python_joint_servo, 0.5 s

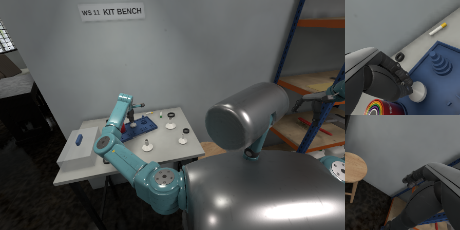R joints 134 89 -62 125 -81 102 -143, 415 -386 223, 0 0 -100, 100 0 0, 96, tips 15 -12 123, 21 106 124, 4 106 125. L joints 101 51 -62 66 58 -74 32, 723 452 67, 1 -2 -100, -94 -34 -1, 0, tips 16 -41 124, 24 -52 125, 6 -53 125. Torso joints 108. Base. Camera -119 222 616, 84 -4 -53, -7 -100 -4
right.servo_j([2.335, 1.555, -1.087, 2.187, -1.421, 1.784, -2.494])
right.gripper.move(0.096)
right.move_thumb(0.015, -0.012, 0.123)
right.move_index(0.021, 0.106, 0.124)
right.move_middle(0.004, 0.106, 0.125)
left.servo_j([1.769, 0.891, -1.086, 1.149, 1.008, -1.297, 0.550])
left.gripper.move(0.000)
left.move_thumb(0.016, -0.041, 0.124)
left.move_index(0.024, -0.052, 0.125)
left.move_middle(0.006, -0.053, 0.125)
torso.move(0.108)
base.move(0.000, 0.000, 0.000)

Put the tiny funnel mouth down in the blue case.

left.servo_j([1.753, 0.908, -1.095, 1.199, 0.971, -1.282, 0.580])
left.move_thumb(0.015, -0.045, 0.123)
left.move_index(0.024, -0.050, 0.124)
left.move_middle(0.007, -0.051, 0.124)
